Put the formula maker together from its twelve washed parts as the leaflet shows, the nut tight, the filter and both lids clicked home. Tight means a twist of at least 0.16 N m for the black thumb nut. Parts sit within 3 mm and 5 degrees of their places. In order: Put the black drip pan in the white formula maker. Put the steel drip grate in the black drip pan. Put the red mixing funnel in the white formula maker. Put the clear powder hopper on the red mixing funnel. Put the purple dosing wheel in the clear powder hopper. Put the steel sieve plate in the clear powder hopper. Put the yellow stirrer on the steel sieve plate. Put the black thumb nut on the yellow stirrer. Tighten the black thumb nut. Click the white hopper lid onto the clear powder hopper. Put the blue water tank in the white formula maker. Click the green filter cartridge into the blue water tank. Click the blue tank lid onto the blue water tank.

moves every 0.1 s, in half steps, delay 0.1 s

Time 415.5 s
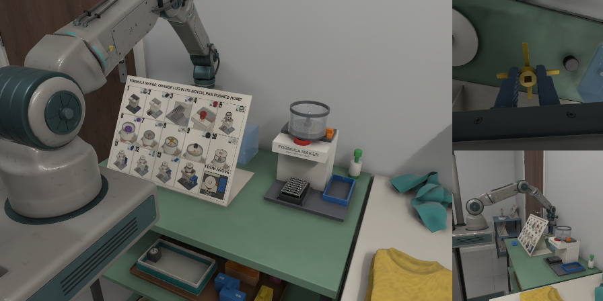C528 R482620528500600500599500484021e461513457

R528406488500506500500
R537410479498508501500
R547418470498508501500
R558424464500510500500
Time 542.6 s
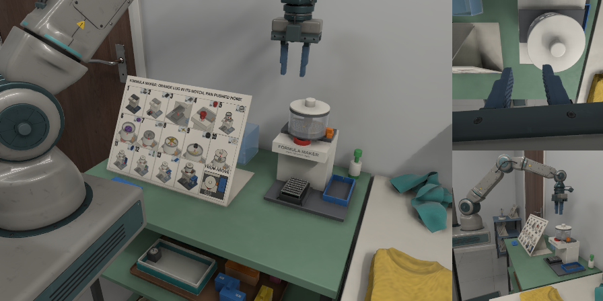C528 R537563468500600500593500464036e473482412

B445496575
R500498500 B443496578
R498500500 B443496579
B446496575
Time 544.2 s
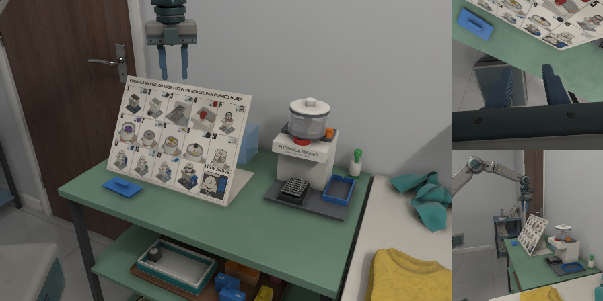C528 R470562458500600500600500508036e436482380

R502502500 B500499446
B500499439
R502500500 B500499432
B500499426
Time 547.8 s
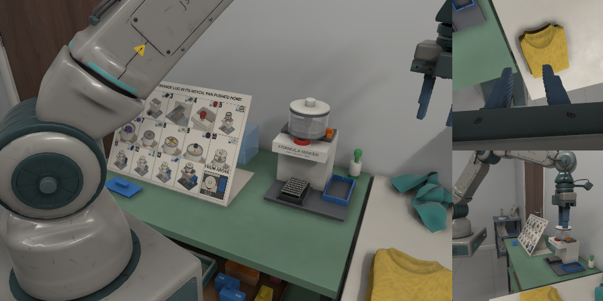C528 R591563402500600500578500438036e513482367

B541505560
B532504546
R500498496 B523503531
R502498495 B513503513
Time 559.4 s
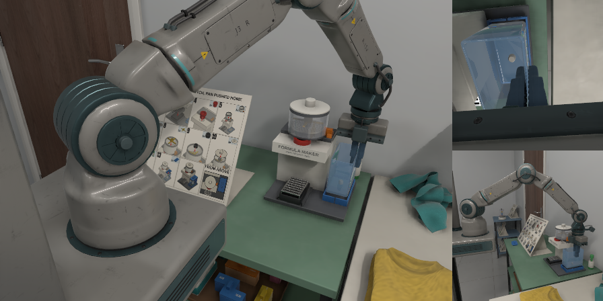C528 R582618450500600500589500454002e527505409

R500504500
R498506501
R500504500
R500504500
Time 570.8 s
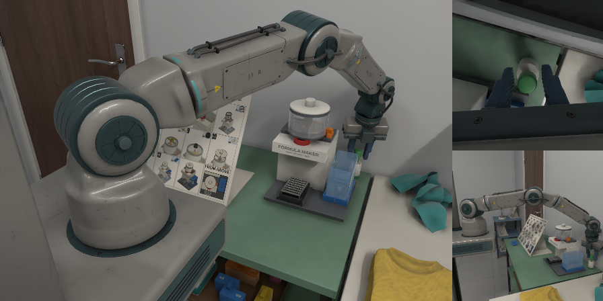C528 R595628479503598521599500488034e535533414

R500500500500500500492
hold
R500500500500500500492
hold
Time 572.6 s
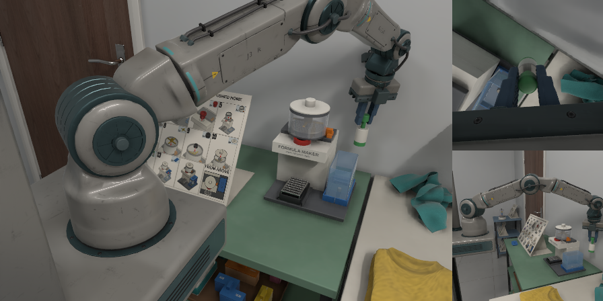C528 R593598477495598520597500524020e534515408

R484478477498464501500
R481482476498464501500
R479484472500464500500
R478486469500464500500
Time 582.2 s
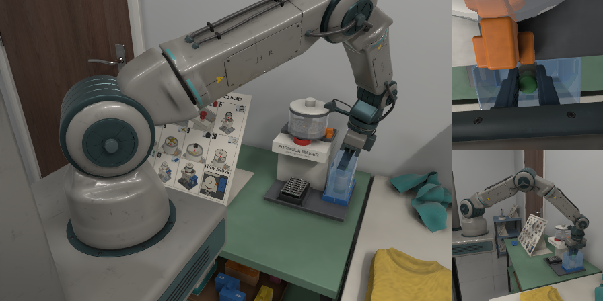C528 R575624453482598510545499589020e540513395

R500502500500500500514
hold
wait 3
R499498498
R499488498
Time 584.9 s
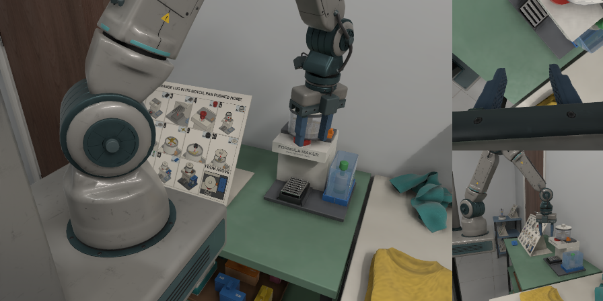C528 R543589428498600507592499540053e502467381

R405512512494532501504
R408516512496530500500
R407518515496528500500
R405522516496526500500
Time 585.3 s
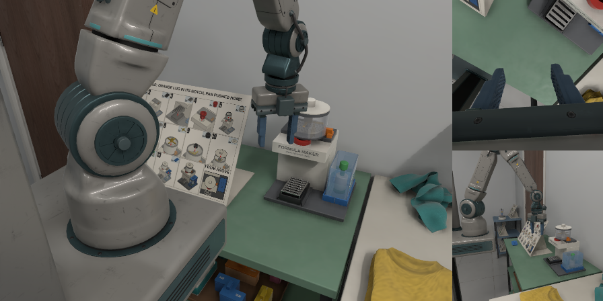C528 R524592430500600504598500518057e492463385

R407522520496526500500
R408524521498526501500
R408524521500526500505
R407524524498526501500
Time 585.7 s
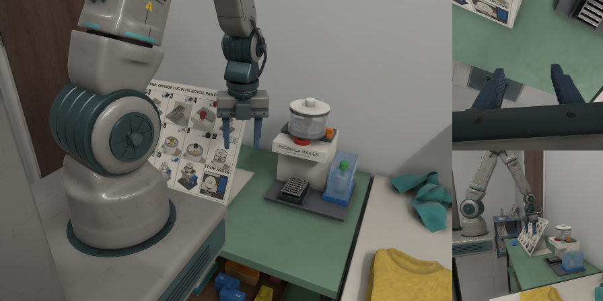C528 R505596434500600502600500499057e484462392

R408524526498524501497
R408526526498524501500
R411528524500524500500
R413526528501524502500
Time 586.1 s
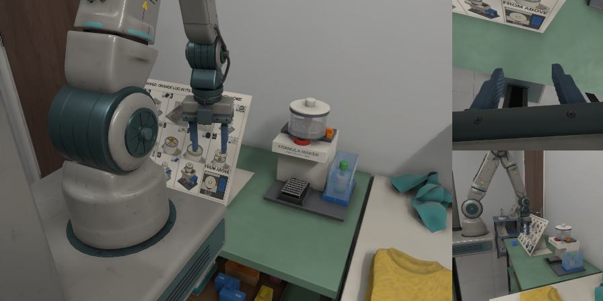C528 R486601439501600500598500482059e475464401

R415528531501522502500
R415530531498520501500
R414534529498518501500
R412534530500518500500
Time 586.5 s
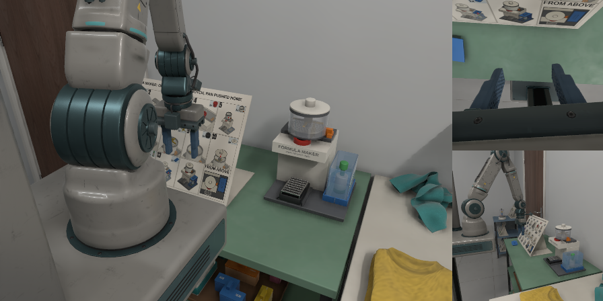C528 R469607445500600500594500466059e465468410

R413532532500516500500
R411532533500514500500
R413534532501514502500
R416534533501512502500
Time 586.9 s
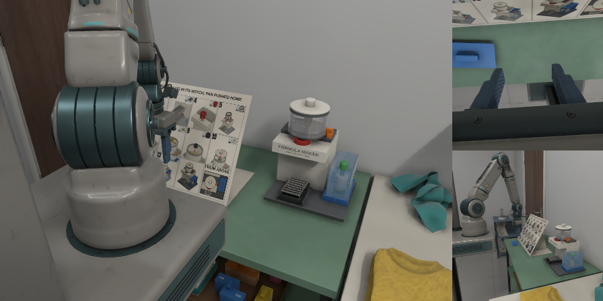C528 R448615452501600499589499454059e448476420

R418534532501510502500
R418540532500510500500
R423546529500508500500
R441550525
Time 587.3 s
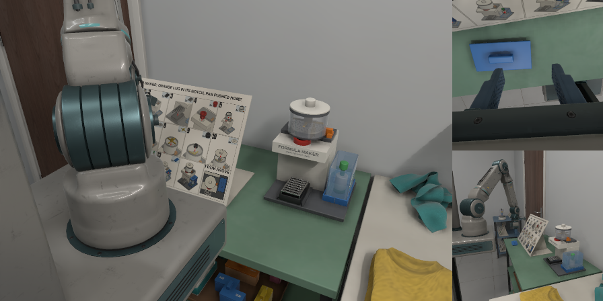C528 R431623459500600499585499447059e435485426

R462550517503502501500
R480544510
R491534504
R498518501
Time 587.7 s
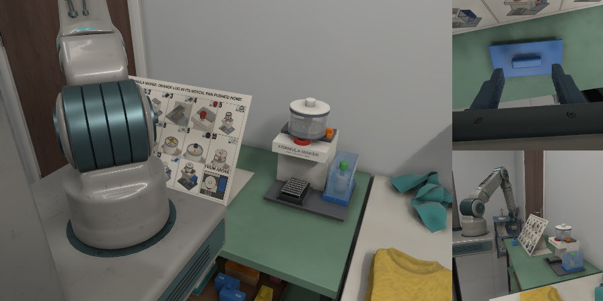C528 R424633462500600500584500446059e431492432

R500506500
hold
hold
R502506499
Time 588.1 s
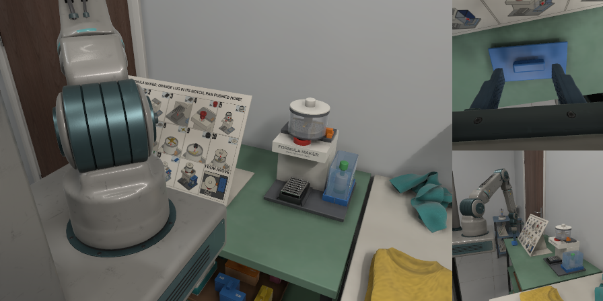C528 R424634462500600500584500446059e431493432

R502514499500500500503
R502520499
R502524499500500500494
R502524499
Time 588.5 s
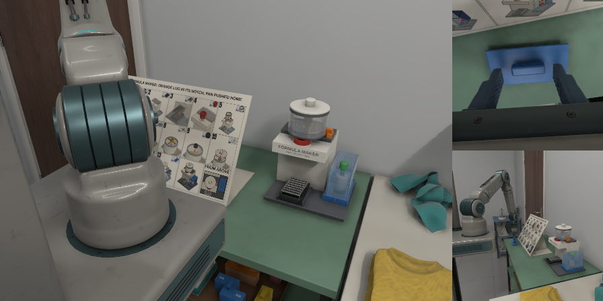C528 R424637462500600500584500446062e430495433

R502520499
R501516497
R499510498
R500506500
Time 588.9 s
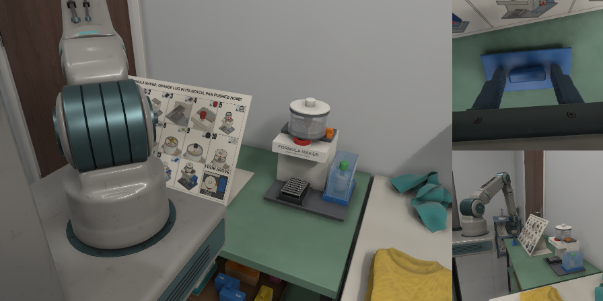C528 R424641462500600500584500446056e430499436

R500502500
hold
R502500499500500500491
hold
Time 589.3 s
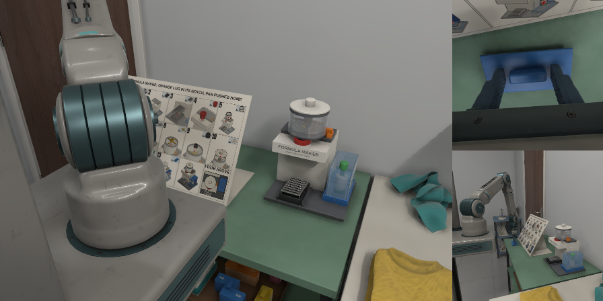C528 R424642462500600500584500446047e430499436

R500500500500500500491
hold
hold
hold
R502480499500500500491
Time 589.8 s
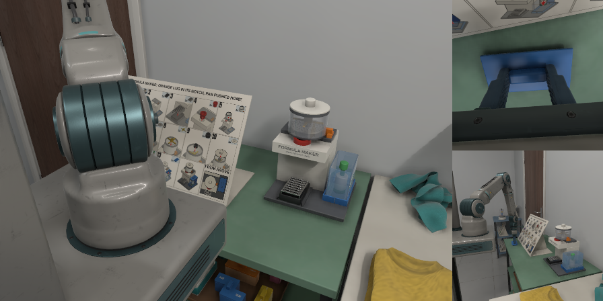C528 R424642462500600500584500446044e430499436

R502458499
R510432497500498500500
R521418492497494499500
R543420483498490501500
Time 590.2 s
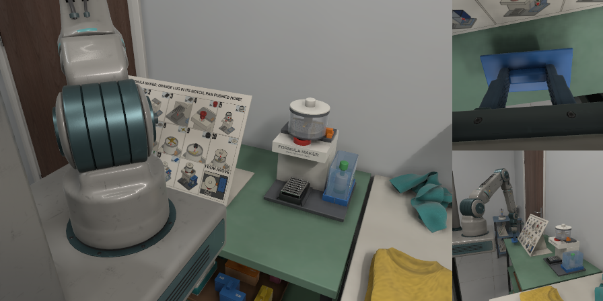C528 R426630461500600500585500448044e433489430

R563432473500488500500
R573444468500484500500
R575448467499482498500
R579454465499480498500
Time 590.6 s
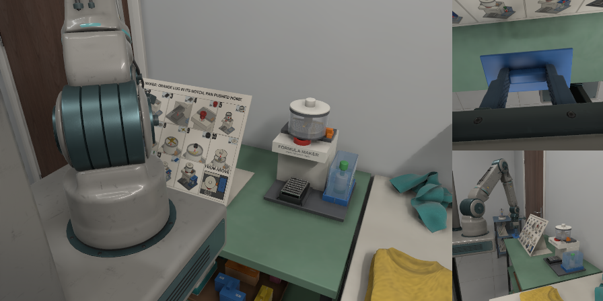C528 R440617455500600500590500457044e445477421

R585458464500480500500
R587462463498480501500
R587464463498478501500
R588466465500476500500
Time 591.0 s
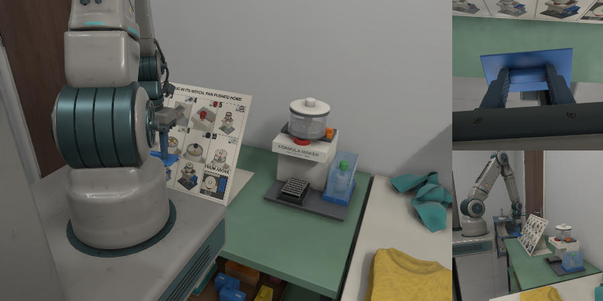C528 R455610449500600500595500469044e455471415

R589468467500476500500
R590472466499476498500
R589474467499474498500
R589474469500474500500
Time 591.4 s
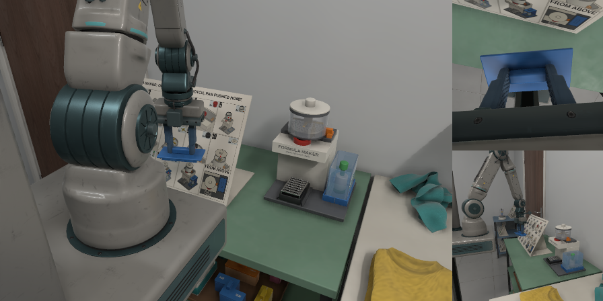C528 R473603441500600500599500486044e468465406

R591474472500474500500
R593478471500474500500
R594480473499472498500
R596484472499472498500
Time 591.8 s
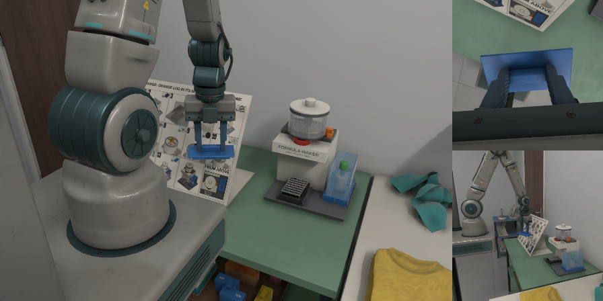C528 R492599435499600500600501505044e478463397

R596486472500472500500
R594488473500472500500
R595486475500472500500
R595486475499472498500
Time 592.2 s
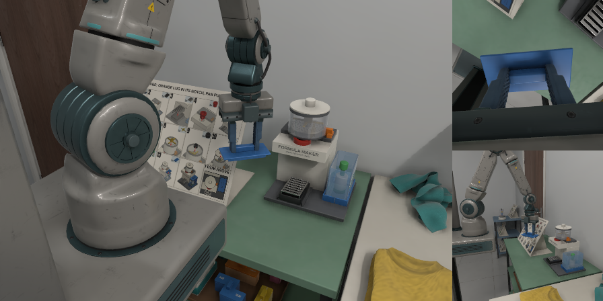C528 R514595429500600500596500528044e489463388

R597488474499474498500
R597488474500474500500
R598488476500472500500
R598492480500468500500
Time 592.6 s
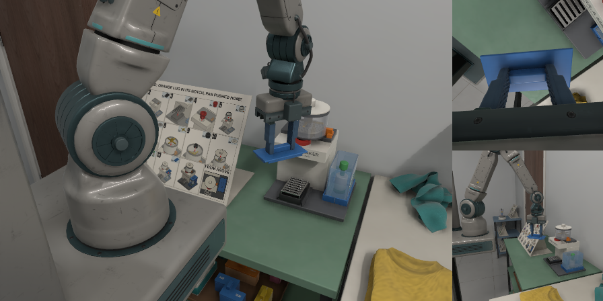C528 R534593424499600500589501546044e498465383

R596496486499468498500
R594498496500466500500
R591498504500464500500
R586504515502464499500
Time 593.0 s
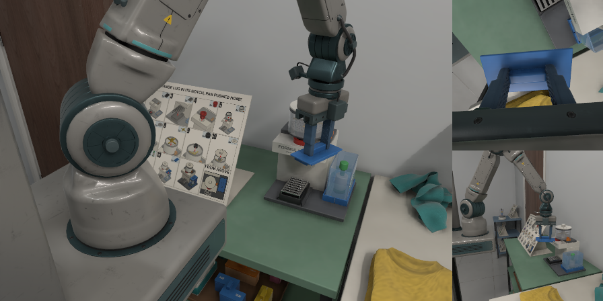C528 R553592422499600499575501566044e509470381

R580508527501464497500
R578514539499464498500
R575518552500466500500
R566524565500472500500
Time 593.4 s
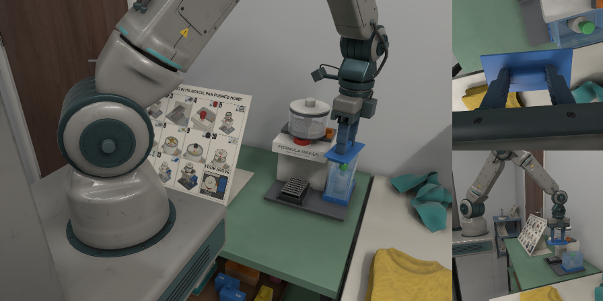C528 R569595430499600499556501583044e521480383

R555526575502478499500
R536530585502486499500
R519536587502492499500
R504544570499496498500
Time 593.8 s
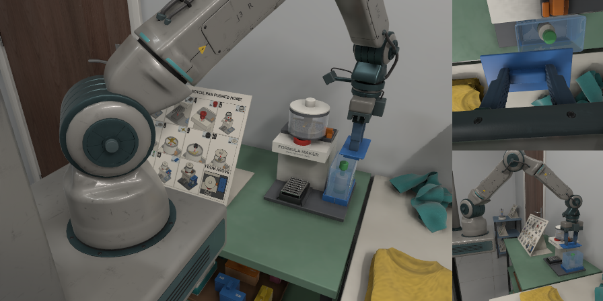C528 R578601446499600500546501589044e528493393

R495550547
R492544524
R492534511502500499500
R495518503
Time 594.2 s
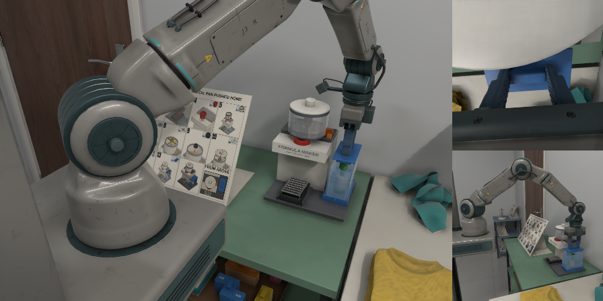C528 R577609453500600499545501589044e530499399

hold
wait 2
R500500500
R500502500
R500504500
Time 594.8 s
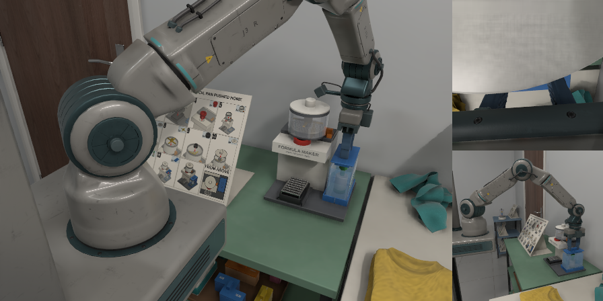C528 R576611453500600500545500589044e530500399

R500504500
R500504500
R501504502
R500504500
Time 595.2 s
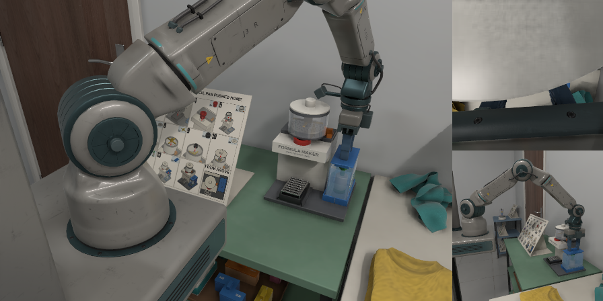C528 R576612453500600500545500589044e531500399

R500504500
R499504498
R500504500
R500504500
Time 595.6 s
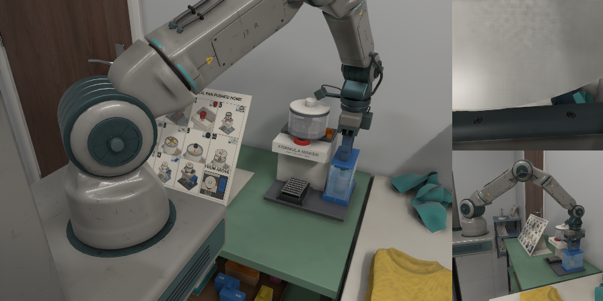C528 R577612453500600500545500589044e531501399

R500504500
hold
R500502500
R500504500
R498504501
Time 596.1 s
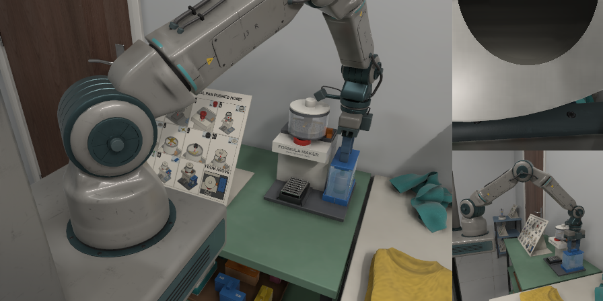C528 R577613453500600499545500589044e531502400

R500500500
hold
hold
hold
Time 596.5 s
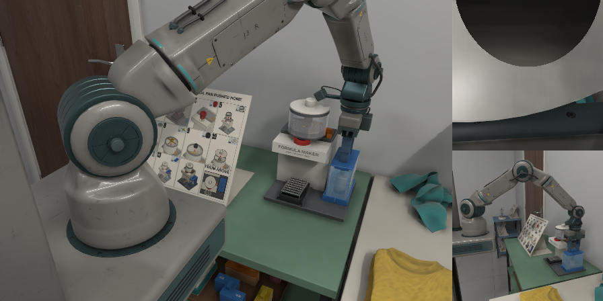C528 R577613453500600499545500589044e531501400

hold
hold
R498500501
hold
R497500499
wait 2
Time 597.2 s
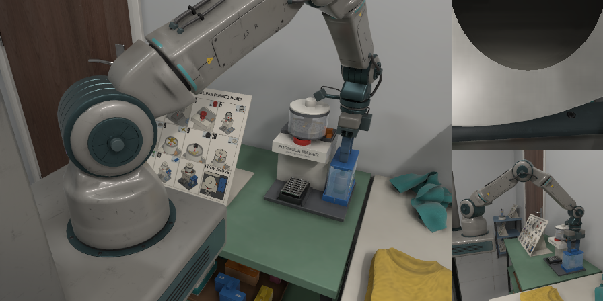C528 R576613453500600500545500589044e531501400

R500500500
R498502501
hold
R500502500
R500502500
